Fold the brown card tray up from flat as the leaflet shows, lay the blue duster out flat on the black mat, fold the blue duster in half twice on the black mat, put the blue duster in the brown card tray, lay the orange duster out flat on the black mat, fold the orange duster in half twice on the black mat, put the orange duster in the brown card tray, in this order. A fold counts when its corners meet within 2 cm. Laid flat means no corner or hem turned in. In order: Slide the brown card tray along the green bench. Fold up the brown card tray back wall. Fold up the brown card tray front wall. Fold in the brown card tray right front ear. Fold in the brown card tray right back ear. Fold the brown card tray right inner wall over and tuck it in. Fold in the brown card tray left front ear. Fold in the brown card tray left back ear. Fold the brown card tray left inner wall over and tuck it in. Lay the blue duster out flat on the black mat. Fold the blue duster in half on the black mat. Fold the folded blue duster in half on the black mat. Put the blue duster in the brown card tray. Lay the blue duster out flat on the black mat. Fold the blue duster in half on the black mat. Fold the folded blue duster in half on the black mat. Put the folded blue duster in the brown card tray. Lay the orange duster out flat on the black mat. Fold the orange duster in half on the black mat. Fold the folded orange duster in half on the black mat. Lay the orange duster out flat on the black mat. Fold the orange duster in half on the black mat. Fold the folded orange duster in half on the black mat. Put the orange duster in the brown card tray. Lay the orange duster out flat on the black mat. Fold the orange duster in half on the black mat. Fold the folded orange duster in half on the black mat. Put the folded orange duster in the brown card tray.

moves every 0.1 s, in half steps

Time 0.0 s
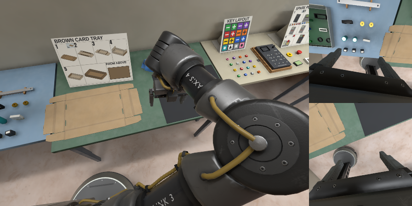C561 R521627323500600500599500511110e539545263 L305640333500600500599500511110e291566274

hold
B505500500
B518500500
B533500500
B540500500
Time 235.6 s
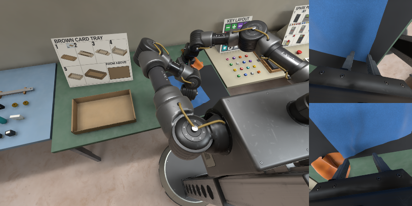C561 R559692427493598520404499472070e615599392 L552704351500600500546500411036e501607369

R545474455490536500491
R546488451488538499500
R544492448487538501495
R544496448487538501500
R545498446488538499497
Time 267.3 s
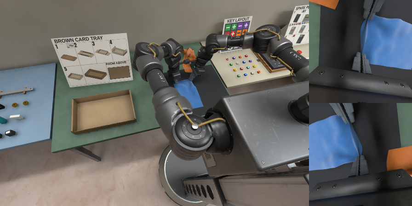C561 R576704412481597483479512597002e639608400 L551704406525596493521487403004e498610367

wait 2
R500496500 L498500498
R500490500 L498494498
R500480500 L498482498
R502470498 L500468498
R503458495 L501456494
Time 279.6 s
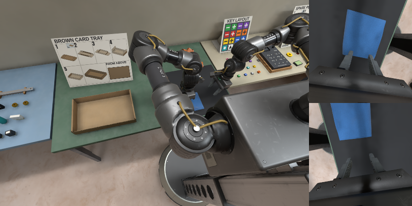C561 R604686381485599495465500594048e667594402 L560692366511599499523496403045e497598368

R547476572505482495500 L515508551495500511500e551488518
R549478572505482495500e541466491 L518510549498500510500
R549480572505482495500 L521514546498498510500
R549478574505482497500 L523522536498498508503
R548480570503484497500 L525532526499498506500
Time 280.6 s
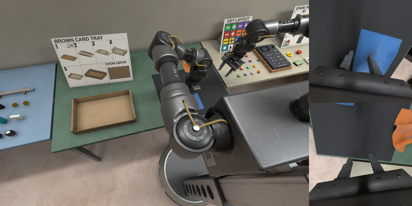C561 R623678408491600498444497583050e683584398 L569701379501600495525495403044e516602373

hold
hold
hold
R500500500 L500498500
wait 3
L498508500500500500503
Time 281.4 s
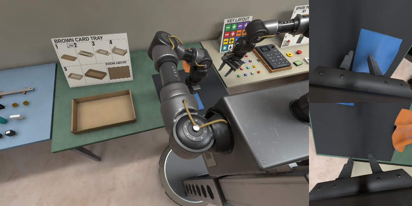C561 R622678408492600498444497583045e683584398 L569701379501600495525495403044e516602373

L498516498
L498520498
L498516498500500500496
L500512500
L500506500500500500493
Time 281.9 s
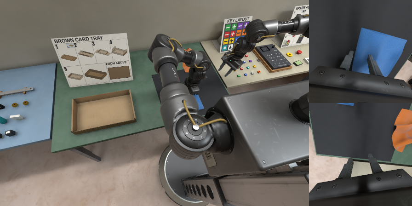C561 R622678408492600498444497583045e683584398 L568704379501600495525495403037e516605372

L501502496
L502502492498500500493
L502502492
L502502492498500500494
L502502492496500499500
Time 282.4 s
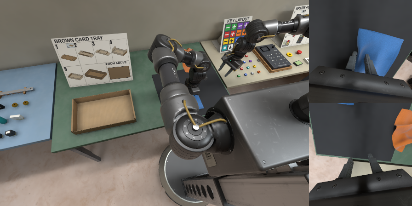C561 R622678408492600498444497583045e683584398 L569704378502600494525494403024e516605372

L502502490496500499494
L502502492496500499500
L502502492496500499493
L502502492494500499500
L502502492492500498497
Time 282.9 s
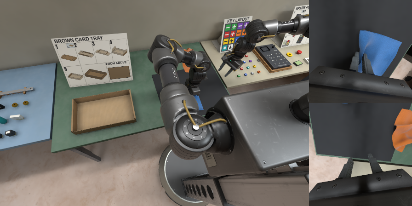C561 R622678408492600498444497583045e683584398 L569704376502600491525490404011e516605372

L502502490
L500502490496500499495
L500502490
L502502492
L501500494
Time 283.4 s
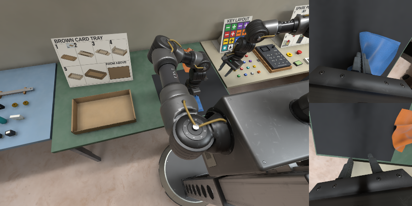C561 R622678408492600498444497583045e683584398 L570704374503599488524487404003e515606372

hold
hold
hold
L500494500
L500486500
L500474498
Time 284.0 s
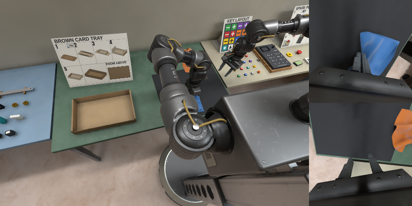C561 R622678408492600498444497583045e683584398 L570703374503599488525487404003e515605372

L499462496
L500448490
L503442484
L503460488e498468502
L501484494
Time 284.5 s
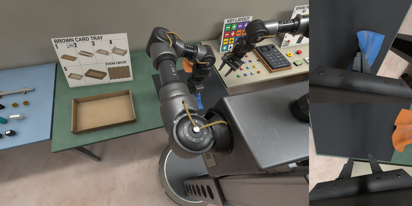C561 R622678408492600498444497583045e683584398 L570692372503599488525488404003e513597372

L500498500500500500500
hold
L500500500
hold
hold
L501486494502500500500
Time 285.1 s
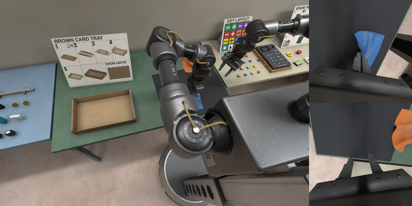C561 R622678408492600498444497583045e683584398 L570692372503599488525488404003e514597372

L503472486504500501500
L505452479506500501500
L505442470506500501500
L499434469506500501500e501438496
L492432470506500501500e502416492
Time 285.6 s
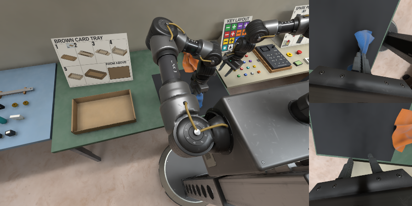C561 R622678408492600498444497583045e683584398 L570679366502600493525493403003e513588372

L481432473506500501500
L471436473505500503500
L462440475505500503500
L460446479506500501500e468444479
L465456484504500501500
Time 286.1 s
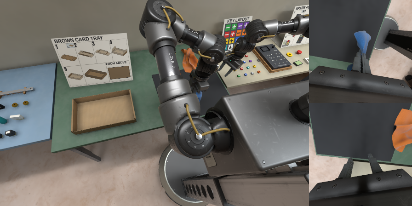C561 R622678408492600498444497583045e683584398 L564665360501600499525498403003e508571368

L474466488
L485482493
hold
hold
L500500500502500500500
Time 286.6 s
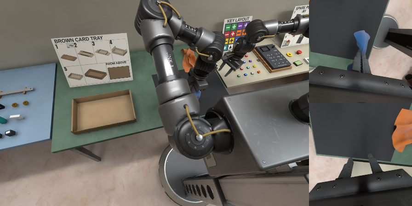C561 R622678408492600498444497583045e683584398 L560661359500600499525499403003e505567366

hold
hold
hold
hold
hold
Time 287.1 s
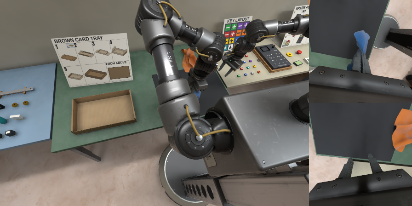C561 R622678408492600498444497583045e683584398 L560660359500600500525500403003e505566366

hold
hold
hold
hold
hold
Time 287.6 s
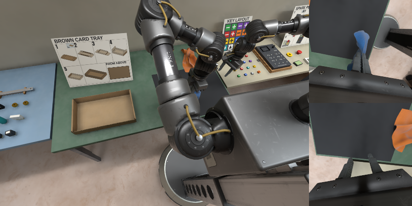C561 R622678408492600498444497583045e683584398 L560660359500600500525500403003e505566366

hold
hold
hold
hold
hold
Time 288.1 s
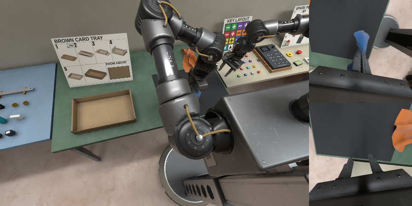C561 R622678408492600498444497583045e683584398 L560660359500600500525500403003e505566366

hold
hold
hold
hold
hold
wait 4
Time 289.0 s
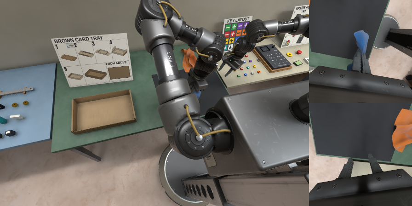C561 R622678408492600498444497583045e683584398 L560660359500600500525500403003e505566366

L482496500500506500500
L457490501500514500500
L428484502500522500500
L407482502500526500500
L397480502500530500500
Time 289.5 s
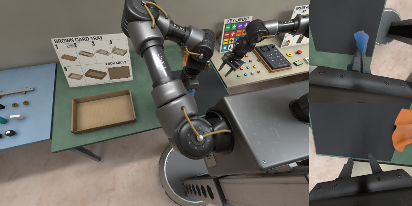C561 R622678408492600498444497583045e683584398 L548658359501600500512500401003e491565360

L398480500500530500500e402484433
L398480498500530502500e412468425
L398480496500530502500
L397482495500532502500e419486421
L397484495500532502500
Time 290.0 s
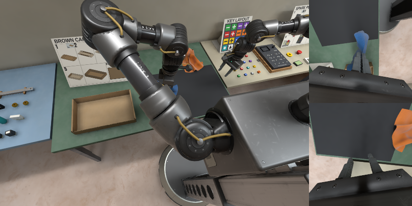C561 R623678408492600498444497583045e683584398 L522653358500600499486500401003e468561342

L395488493500532502500
L396490489498532502500e441492417
L396492487497534503500
L399494486499534504500
L397496483499534504500e454516422
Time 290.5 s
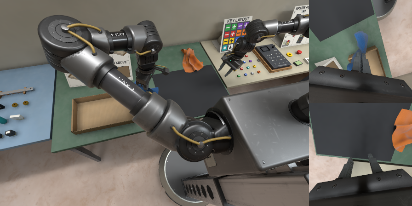C561 R622678408492600498444497583045e683584398 L497651356499600498459498409003e453561322

L395498485499532504500
L395498483499534504500
L395500483497534503500e468520431
L396502481497534503500e477508438
L396502481499532506500
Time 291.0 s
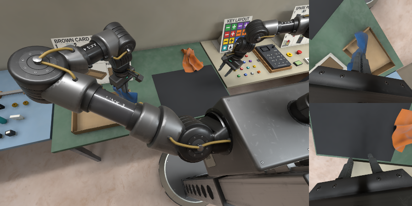C561 R622678408492600498444497583045e683584398 L471651352497600497435496424003e444566303

L396500481499532506500e482514445
L396502481497532505500
L397504483497532503500
L398506481497532505500e490514463
L398506481499532506500
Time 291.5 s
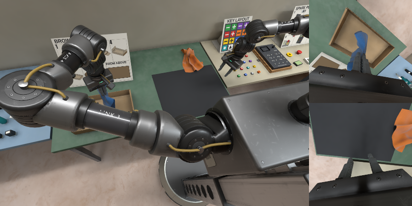C561 R622678408492600498444497583045e683584398 L445652347494600497417493445003e440571291

L398506481499530506500e496506472
L398508479497528505500
L396510479497528505500
L396514479497526505500
L400516480497524505500
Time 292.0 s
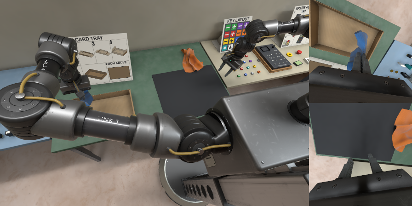C561 R622678408492600498444497583045e683584398 L420655342490599497406490466003e438574286

L416514481497520505500
L438510486497516505500
L466504495499510504500
hold
hold
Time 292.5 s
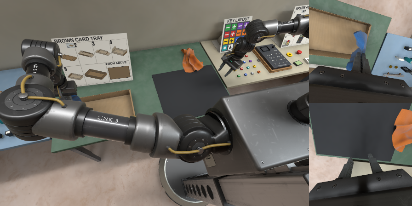C561 R622678408492600498444497583045e683584398 L407657339487599496403487477003e438576287

hold
L500498500
hold
hold
hold
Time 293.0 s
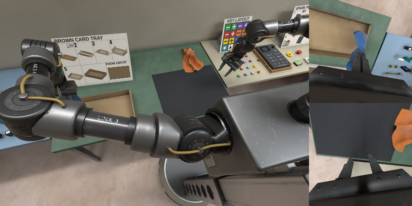C561 R622678408492600498444497583045e683584398 L407657339487599496404487477003e438576287

L502498500
hold
hold
hold
hold
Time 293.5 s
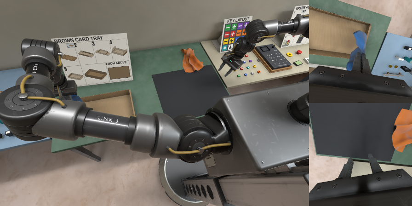C561 R622678408492600498444497583045e683584398 L407657339487599496404487477003e438576287

hold
hold
hold
hold
hold
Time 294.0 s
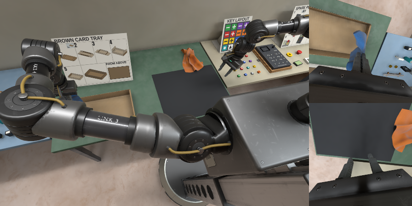C561 R622678408492600498444497583045e683584398 L407657339487599496404487477003e438576287

hold
hold
hold
hold
L497522497
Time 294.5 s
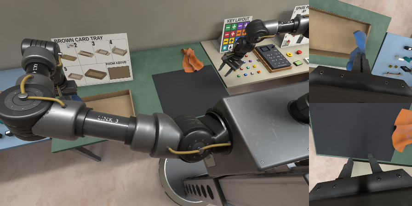C561 R622678408492600498444497583045e683584398 L407657339487599496404487477003e438576287

L495544493e493532496
L493560492e491544496
L493564496e493544496
L497562497500500502500
L504556499499500504500e497534503
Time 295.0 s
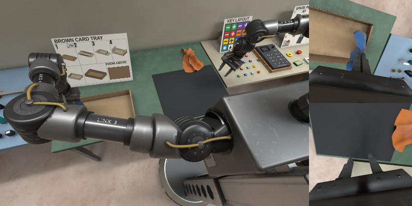C561 R622678408492600498444497583045e683584398 L406669338487599496404487477003e437584287

L514544503501500506500
L521534505501500506500
L529526508498500508500
L535522508498500508500
L543522512498502510500
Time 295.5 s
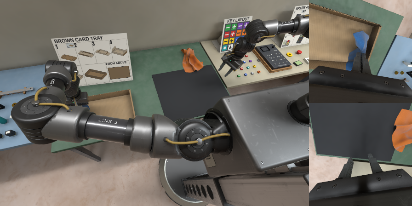C561 R622678408492600498444497583045e683584398 L411679339481598495405480477003e436588288

L544524512498500510500
L545532510496500509500e501516523
L543540510498500508500
L541548509498500510500
L539550511497500514500
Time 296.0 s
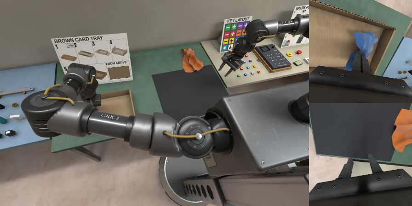C561 R622678408492600498444497583045e683584398 L421687341474596493406473478003e437591295

L539550511497502516500
L535548508497502514500
L527542506497500512500
L520534504498500510500
L510518502499500506500
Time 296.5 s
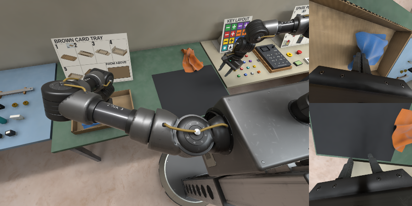C561 R622678408492600498444497583045e683584398 L429699344462592490410461479003e440596307

L504508499
hold
hold
hold
hold
L506502501500500500514
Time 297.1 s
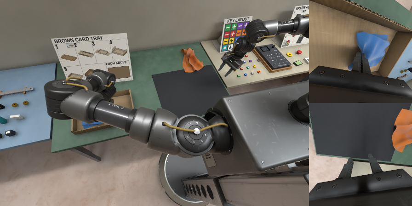C561 R622678408492600498444497583045e683584398 L430700343461592490411460479003e440597308

L512504503501500496519
L518504504501500494500
L520502504502500490514
L523502505503500486500
L525500508504500482500
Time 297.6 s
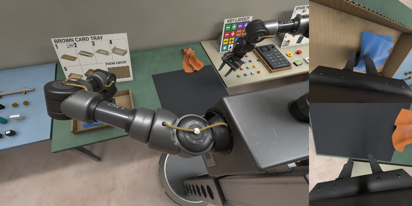C561 R622678408492600498444497583045e683584398 L434701344467594491408466479028e440597307

L525496508504500480500
L525490506504500480500
L521474505507500479500
L514456503507500477500
L498442500508500475500
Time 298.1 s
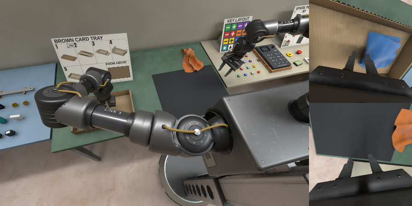C561 R622678408492600498444497583045e683584398 L439698346482598495404481478028e438595300

L482440496506500475500
L465446490505500479500
L459456491504500482500
L471476493
L486490497
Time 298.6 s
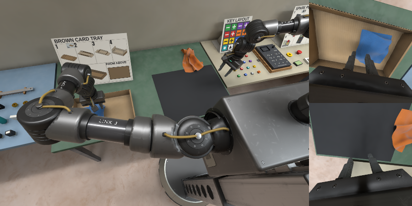C561 R622678408492600498444497583045e683584398 L432685344500600500403500477028e436592289

hold
hold
hold
L490502508504500501496
L478506518506502501488
